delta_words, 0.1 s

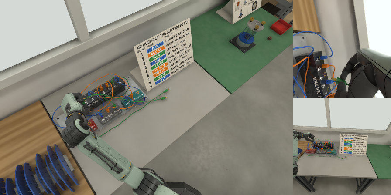R -240 758 362, 28 76 59, -83 -12 55, 1, tips 23 40 129, 25 66 131, 8 54 76, -13 52 68. Base. Camera 948, 7 88 47, 100 -7 0

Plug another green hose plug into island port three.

R left 12 down 2 away 31 tipaway 8 ccw 1 tipright 4 close 1t501509497i502490494m500500501r500500500 B500500500
